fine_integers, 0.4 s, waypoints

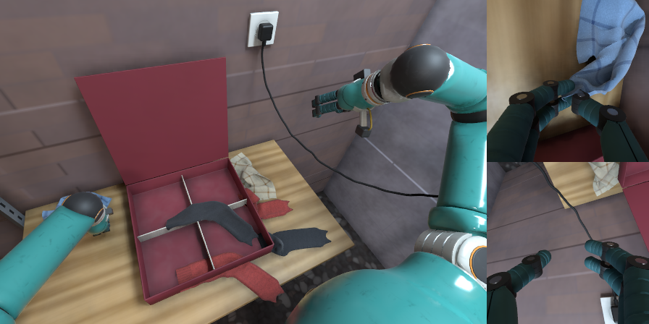R 477 -186 1111, 63 -15 -77, 27 96 4, 40, tips 0 -29 146, 12 28 146, -12 28 146. L 599 424 776, 43 12 -90, 90 -5 43, 0, tips 0 2 146, 12 0 144, -12 -1 147. Base. Camera 149 236 1447, 56 -34 -75, -43 -90 8
47700,-18573,111130,3451,24202,-773,4034,0,-2922,14556,1152,2831,14612,-1151,2814,14639,59919,42389,77606,20457,19979,5884,0,0,224,14580,1152,-3,14358,-1151,-143,14708,0,0,0

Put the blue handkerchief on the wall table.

47694,-18565,111160,3449,24199,-771,4012,0,-2963,14579,1151,2788,14590,-1152,2801,14644,59746,42201,77287,20529,19992,5800,0,0,-3065,12094,1152,2061,13176,-1152,2442,13029,0,4,0
